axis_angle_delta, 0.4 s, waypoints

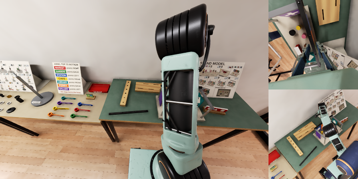R 506 -175 177, 0 -14 -99, 100 0 0, 29. Base. Camera 1 140 618, 70 4 -72, 6 -100 0

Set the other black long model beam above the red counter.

position: 0.0 0.1 1.3; rotation: -0.20 -0.68 -0.71 0.3
